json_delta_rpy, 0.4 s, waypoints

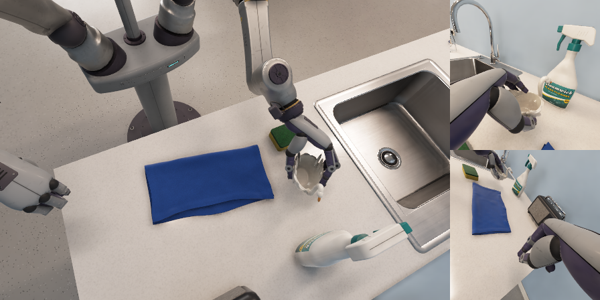R 574 -375 151, 0 1 -100, 90 44 0, 0, tips 15 47 137, 23 54 138, 5 34 90, -11 29 77. L 815 98 90, 54 -43 -72, -72 -68 -13, 57, tips 17 -19 137, 26 -92 138, 5 -93 138, -15 -87 134. Camera 842 -199 647, -31 28 -91, 56 83 6

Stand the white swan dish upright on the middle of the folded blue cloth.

{"right": {"thumb": {"thumb_x": 3.8, "thumb_y": 15.7, "thumb_z": -5.9}, "index": {"index_x": -1.0, "index_y": -13.9, "index_z": -6.0}, "middle": {"middle_x": 0.0, "middle_y": 0.0, "middle_z": 2.0}, "ring": {"ring_x": 0.0, "ring_y": 0.0, "ring_z": 5.9}}, "left": {"position": {"x": -27.0, "y": -39.2, "z": 2.3}, "rotation": {"roll": -0.4, "pitch": 1.1, "yaw": -17.5}, "grip": 0.40, "thumb": {"thumb_x": 1.8, "thumb_y": -19.1, "thumb_z": -3.2}, "index": {"index_x": 1.0, "index_y": 11.0, "index_z": 0.0}, "middle": {"middle_x": -1.0, "middle_y": 9.0, "middle_z": -1.1}, "ring": {"ring_x": -0.3, "ring_y": -0.6, "ring_z": 0.0}}}
